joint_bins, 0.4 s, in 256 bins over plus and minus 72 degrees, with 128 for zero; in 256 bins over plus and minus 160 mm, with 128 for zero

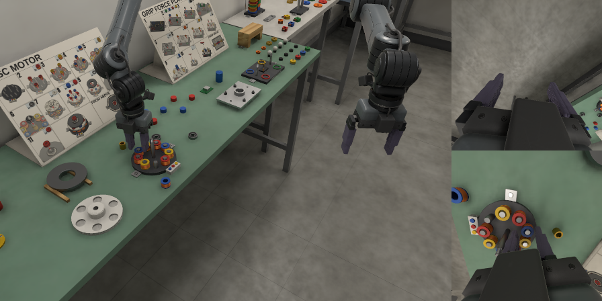R joints 6 35 -15 62 -53 -43 70, 369 -434 49, 1 0 -100, -22 -98 0, 36. L joints 25 -4 -8 69 0 -94 8, 570 169 228, 0 0 -100, 0 -100 0, 94. Torso joints 693. Base. Camera 1244 -185 788, -76 2 -65, 0 100 3

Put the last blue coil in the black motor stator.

124 132 136 144 112 122 142 96 128 128 128 128 128 128 128 255 128 128 128 128
